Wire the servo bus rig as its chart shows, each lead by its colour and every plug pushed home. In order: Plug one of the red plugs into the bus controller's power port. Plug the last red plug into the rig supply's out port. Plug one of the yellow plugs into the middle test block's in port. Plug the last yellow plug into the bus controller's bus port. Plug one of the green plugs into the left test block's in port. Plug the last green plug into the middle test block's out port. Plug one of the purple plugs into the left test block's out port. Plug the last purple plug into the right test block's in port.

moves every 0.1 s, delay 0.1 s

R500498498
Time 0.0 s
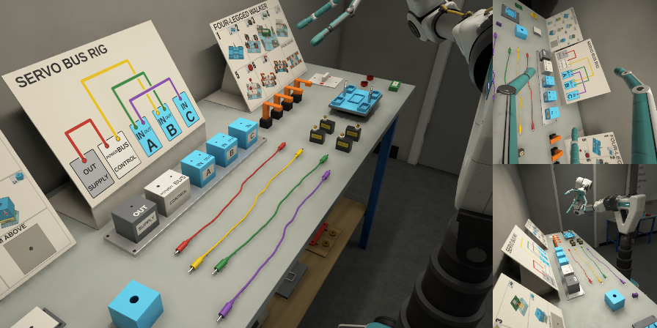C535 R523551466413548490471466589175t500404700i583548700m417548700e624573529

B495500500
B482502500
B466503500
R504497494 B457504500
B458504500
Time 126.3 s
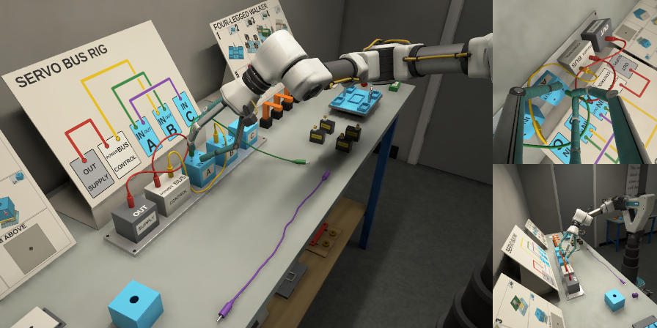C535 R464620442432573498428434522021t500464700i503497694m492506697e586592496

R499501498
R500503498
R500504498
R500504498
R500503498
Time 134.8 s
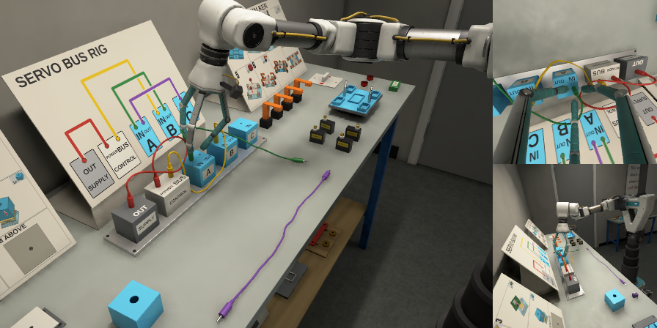C535 R465622444474596491408473472030t500479700i519511699m481510699e569574486

hold
Rm500501500
hold
hold
Rm500501500
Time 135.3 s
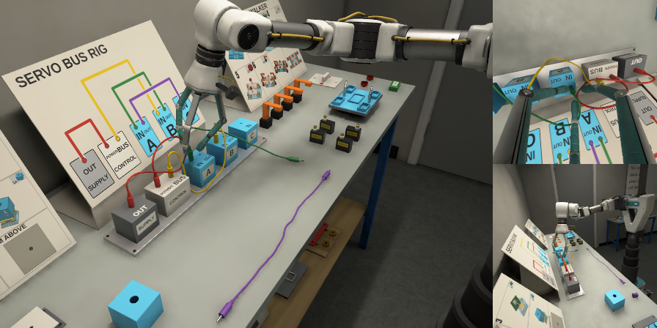C535 R464622444474596491408473472030t500479700i519511699m481511699e567574485

Rt500510500i491495500m509495500
Rt500516497i481489493m519489493
Rt500517497i481489493m519489493
Rt500517495i483490492m517490492
Rt500517495m518490492
Rt500517494m519490490
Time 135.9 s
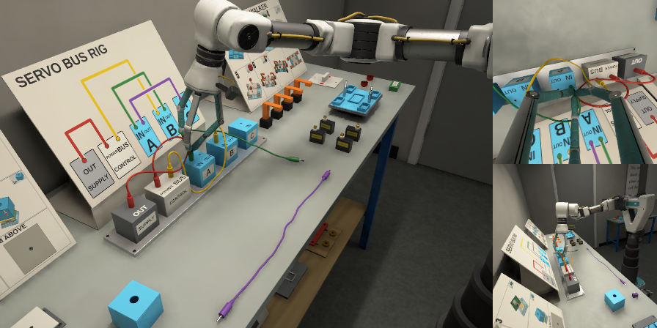C535 R464622444474596491408473472003t500492698i506504696m493504696e567574485

hold
Rm519489490
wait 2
R500500500
R500501500
R500503500
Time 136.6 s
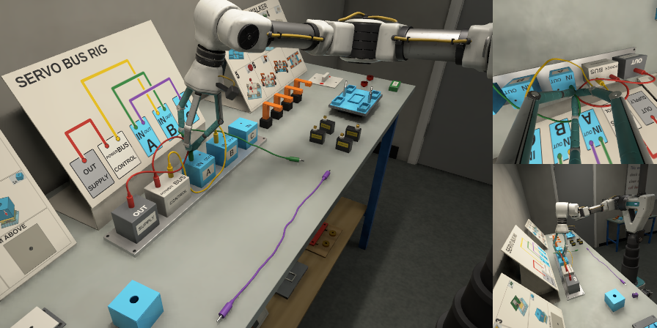C535 R464622444474596491408473472002t500493699i506504696m494504696e567574485

R500506500e501500501
R500508500
R500511500
R500513499
R500514499i484489493
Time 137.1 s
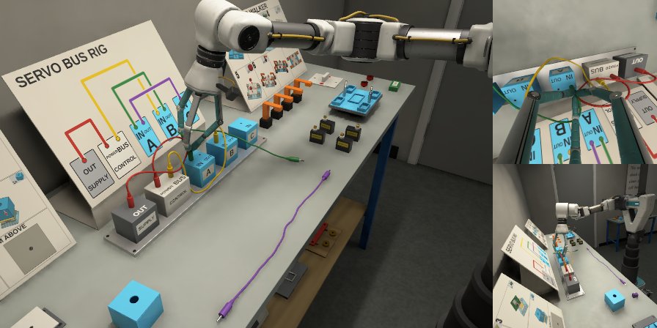C535 R464623444474596491408472472003t500494698i506505696m494506696e567574485

R500513499i483487491
Ri483486491
R500508499
R500505499
R500503499
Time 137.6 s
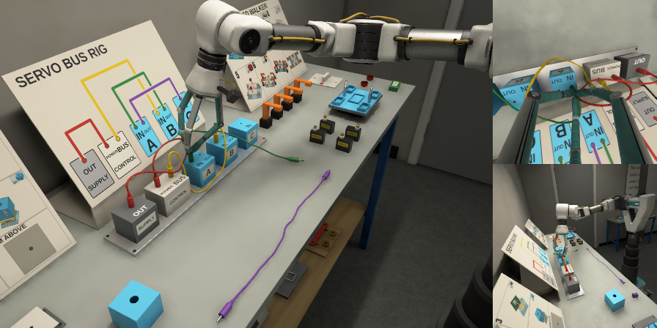C535 R464624444473596491408472472002t500494698i506505695m493506695e568574485

R500501499
hold
hold
hold
hold
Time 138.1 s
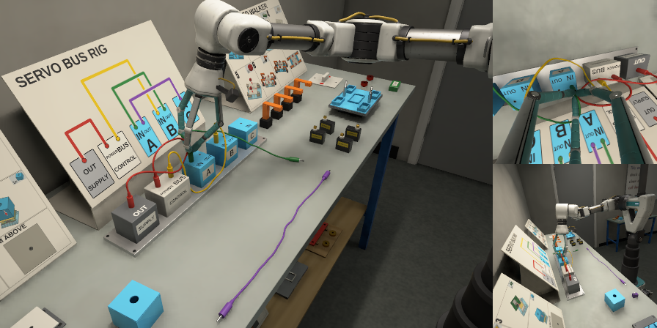C535 R464624444474596491408472472002t500494698i506505695m494505696e567574485

Rt500485502i511505505m489505505
R501501499t500479501i517508505m484507505
R506499500t500477501i519509505m482508505
R513491502t500493500i507504501m490505501
R522482502t500503500i498500499m495503500
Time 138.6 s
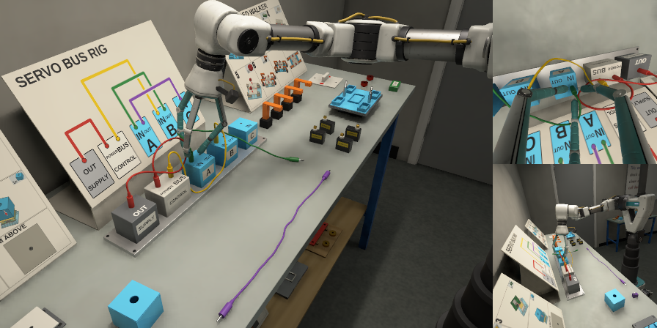C535 R464625444474596491408473472035t500474699i521511700m480511700e568574485

R529473502500500499500t500506500m499501500
R537462500499502494500m503499500
R542455499497505488500i499499500m505498499
R543460503496510479500e499464503
R542471510495513472500e497452500
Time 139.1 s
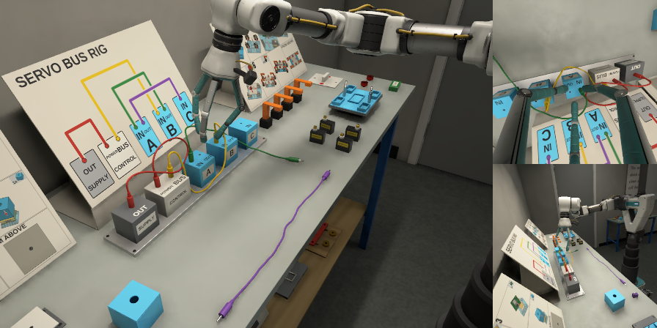C535 R476614445478597490406476474033t500478699i519511699m479512700e572570491

R540486518496515467500e494446495
R538497523497516465500e494448491
R538508527498516465500e491457487
R538518529500516465500e488468483
R537526530502515465500e483479477
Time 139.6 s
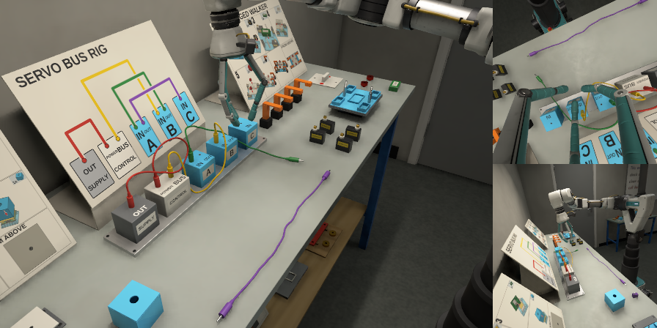C535 R495609452518597485402517494031t500478699i519511699m481511699e571551490

R536532530504515465500e477492471
R533538528505513467500e474503466
R531542526506511470500e470512461
R528546522505508478500e476514468
R525547517504505486500e486518482
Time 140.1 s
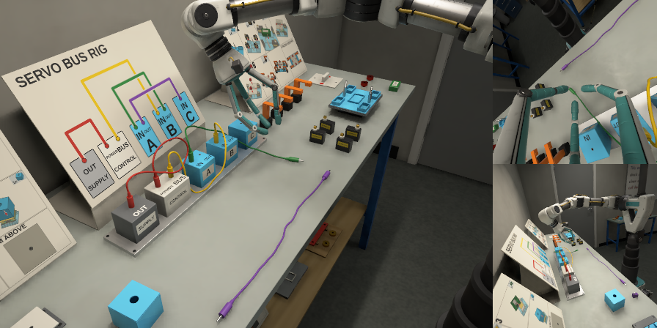C535 R512623464558579481422561514031t500478699i519511699m481511699e562547479

R520541511503502493500e495519495
R515532506
R509520501
R504510499
hold
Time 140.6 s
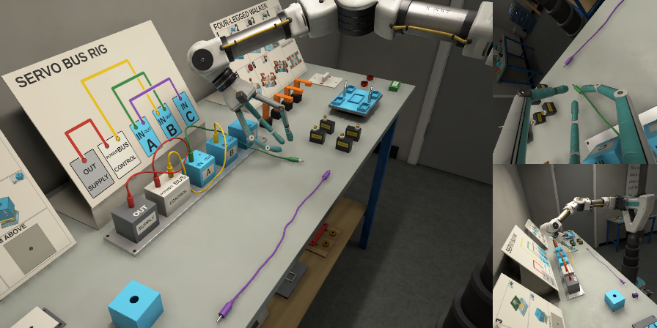C535 R520638470567572480431570519031t500478699i519511699m481511699e559553476

hold
hold
hold
R504502498
R507506498
R511511499
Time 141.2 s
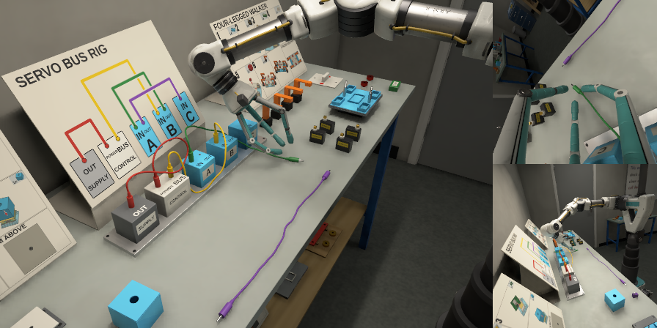C535 R520639469567572481431570519031t500478699i519511699m481511699e560553476

R513514499
R512515499
R508514499
R505512498
R502510498
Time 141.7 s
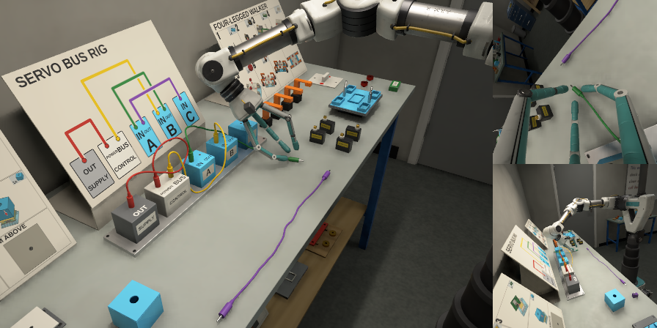C535 R524645470567572481431570519031t500478699i519511699m481511699e562554480

R501509498
R500508499
R501507498
R501506498
Ri500504501
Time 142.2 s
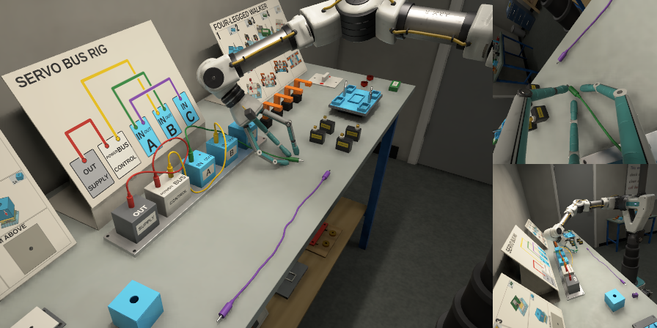C535 R525648470567572481431570519029t500478699i519508699m481508699e562557479

Rm500505502
Ri501507502m500507502
Ri501508502m500508502
Ri501509502m500509502
Ri501510502m500510502
Rt500486500i479492492m521492492
hold
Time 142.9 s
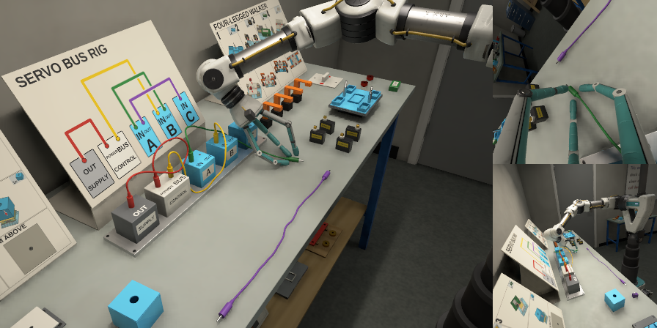C535 R525649469567572481431570519028t500478699i518506698m482506698e561557479

Ri486492494m514493494
Ri489498496m511498496
Ri487499496m513499496
Ri486498495m514498495
Ri485497494m515497494
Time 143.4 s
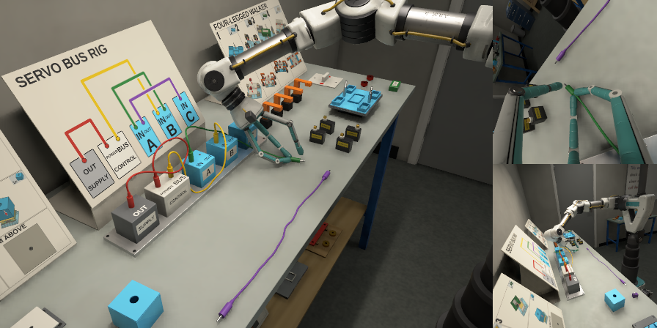C535 R525650469567572481431570519021t500464699i507501694m493501694e562558479

hold
hold
hold
R500487498e499494498
R499473498500501502500e501482502
R497455496503501508500
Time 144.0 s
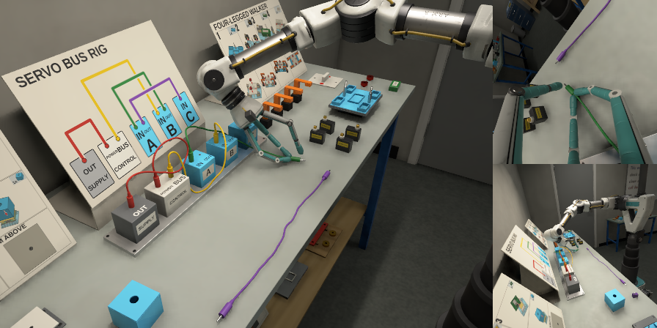C535 R525648469567572481431570519021t500464699i507500694m493501694e562557479

R496445494505501515500
R495444493508500523500
R493450493509500529500e549435530
R491457493510501532500e552442528
R489461493510501534500e553448524
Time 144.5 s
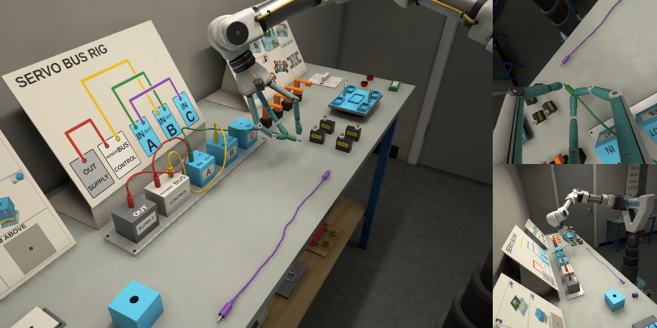C535 R520630468545588488415547525021t500464699i507500694m493501694e573536488

R486465492510501534500e551457520
R483469492509501534500e548465517
R480473492509501534500
R478477494509501534500
R476482495509500534500
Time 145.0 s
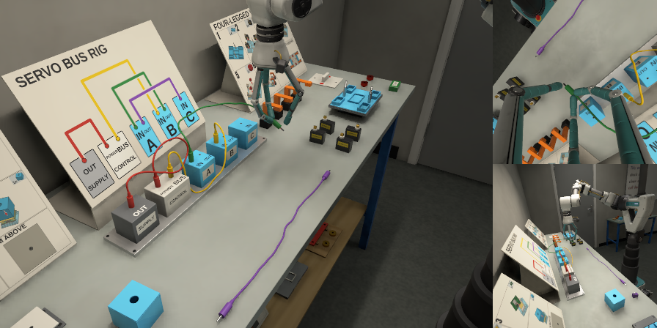C535 R510617468500600502405499530020t500464699i507500694m493501694e593517496

R475487497509500534500e532509522
R474493498509500535500e527526527
R474498500509500535500e522545532
R473502502509500535500
R472506504508500535500
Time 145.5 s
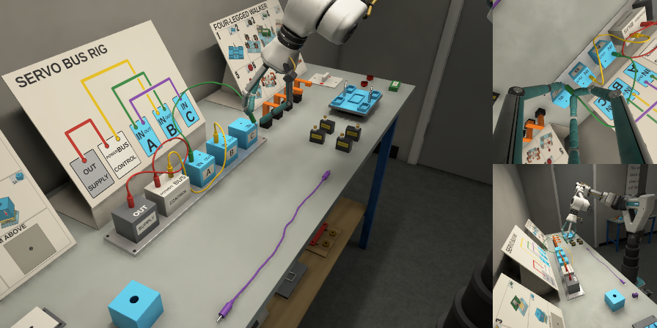C535 R496613469455588515416452527020t500464699i507500694m493500694e605520504

R470513507507500530500
R470519509506499524500e499558516
R476520508504499515500e497549510
R484517506e499538507
R492510503
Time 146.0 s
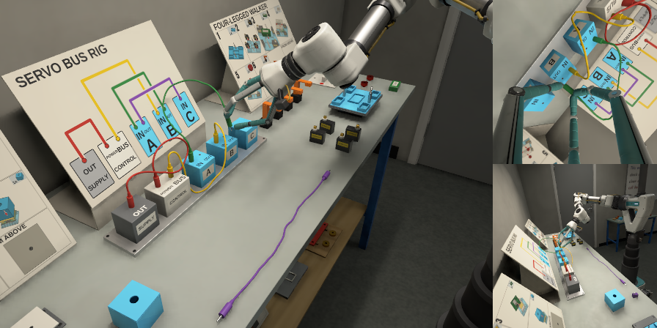C535 R483617473428566522437425522019t500464699i506500694m494500694e605541511

hold
hold
R500499499500500501500
hold
hold
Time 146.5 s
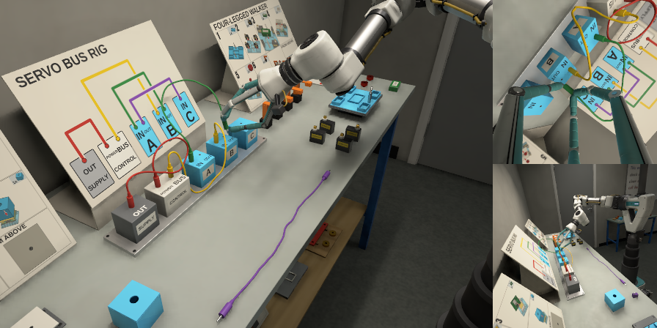C535 R482619474427565522439424521019t500464699i506500694m494500694e605547512

hold
R500500498501500502500
R500501497503500505500
R500503496504500508500
R499503496505500510500
R499503496505500510500
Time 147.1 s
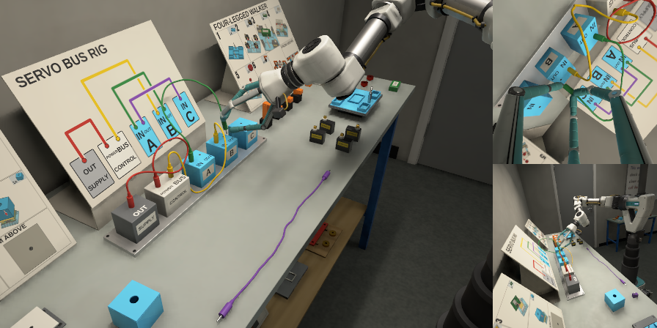C535 R481619474424561523442421520019t500464699i506500694m494500694e605550512

R500501496504500509500
R500500497
hold
hold
hold
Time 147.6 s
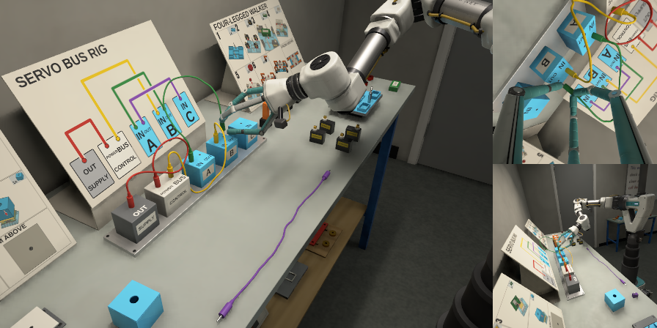C535 R481619473419552526451415516019t500464699i506500694m494500694e605556513

hold
Rt500507500
hold
hold
hold
hold
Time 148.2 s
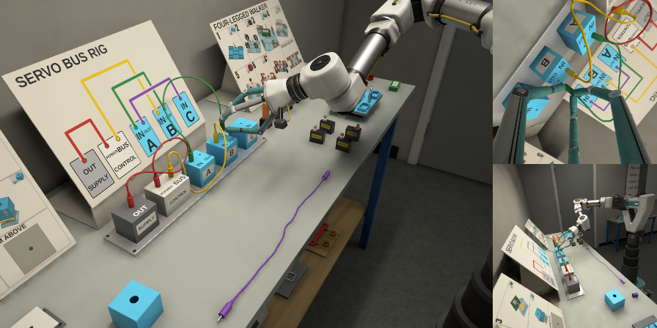C535 R481619473418551526451414516015t500471699i506500694m494500694e605556513

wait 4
R501500499
R501501499
R501502499
R500502499
R500503499
R500503499
R500504499
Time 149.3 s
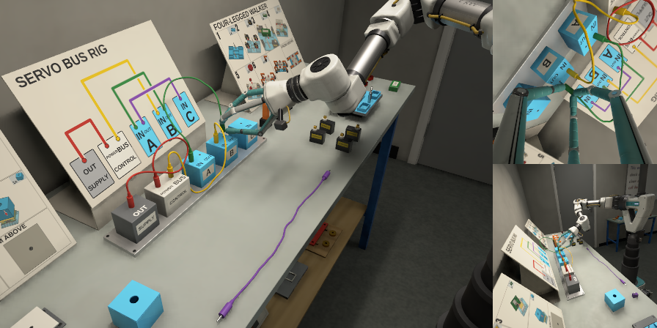C535 R481620473418551526451414516015t500471699i506500694m494500694e605557513

R500504499e500501500
R500503499
R501503499
hold
hold
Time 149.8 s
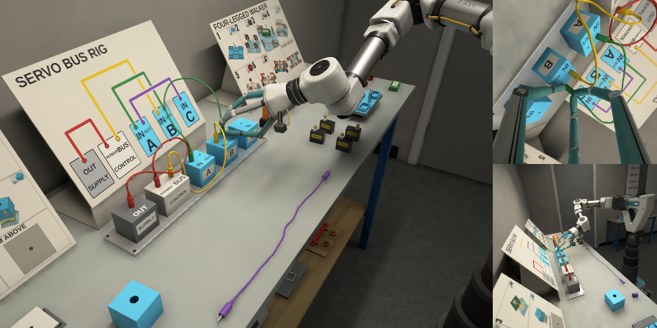C535 R481622473418551526451414516015t500471699i506501694m494501694e605557513

hold
hold
R500500498499500498500
R500500498498500495500
R500499498497500492500
R501498498497500490500
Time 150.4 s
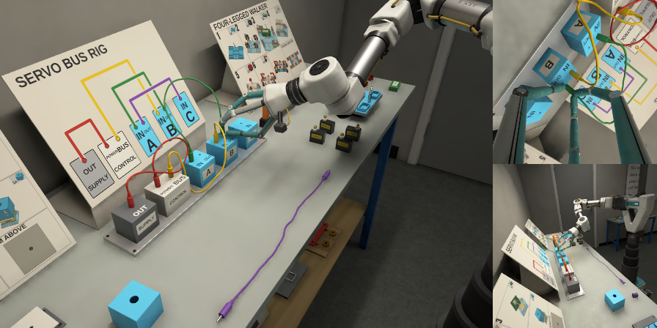C535 R481622473419553526450415516015t500471699i506502694m494501694e605557513

R501498498497500491500
R501498499497500493500
R501499499498500495500
hold
hold
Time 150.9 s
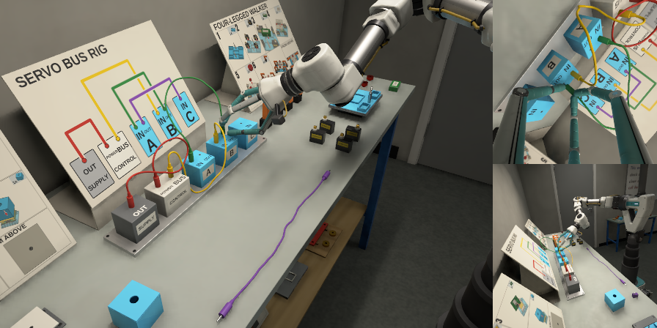C535 R481622473425562523441421520015t500471699i506502694m494501694e604551512

hold
hold
Rt500507500
hold
hold
hold
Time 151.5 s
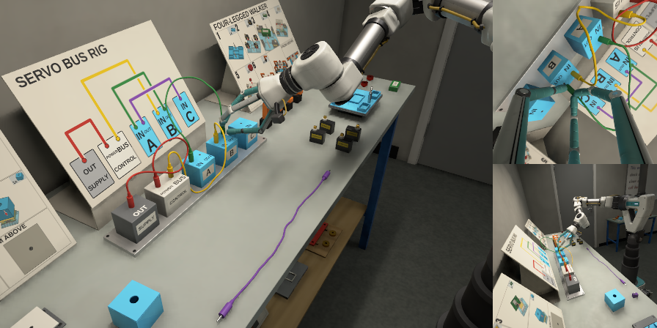C535 R481622473426563523441422520011t500476699i506502694m494501694e604551512

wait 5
R501502498
R502504498
R502507498
R503509498e501504501
R503509498e500503500
R504511498500500499500
